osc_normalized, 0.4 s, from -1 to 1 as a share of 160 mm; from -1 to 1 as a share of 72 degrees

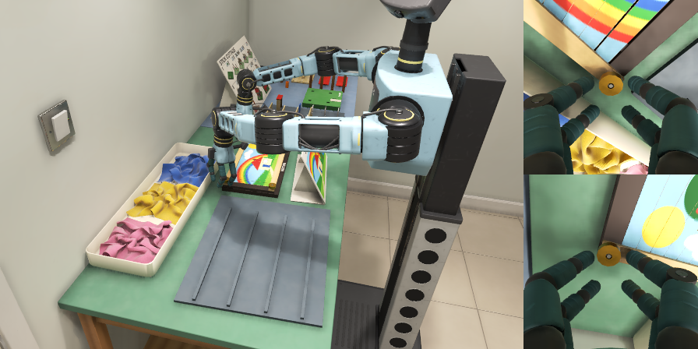R 580 -302 49, 8 3 -100, -35 94 0, 32, tips 19 -25 131, 19 24 131, -19 20 130, -19 -20 130. L 557 18 47, 6 7 -100, -72 69 0, 34, tips 19 25 131, 19 -25 131, -19 -21 131, -19 21 130. Base. Camera 180 1044 798, 19 -81 -56, -97 -24 2

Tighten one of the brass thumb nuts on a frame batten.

[-0.003, -0.011, 0.101, 0.000, 0.000, 0.000, 0.45, -0.003, 0.006, 0.000, 0.000, 0.000, 0.000, 0.000, 0.007, 0.004, 0.000, 0.000, 0.000, -0.009, 0.003, 0.100, 0.000, 0.000, 0.000, 0.43, 0.000, 0.000, 0.000, 0.000, 0.000, 0.000, 0.000, 0.000, 0.000, 0.000, 0.007, 0.003, 0.000, 0.000, 0.000]
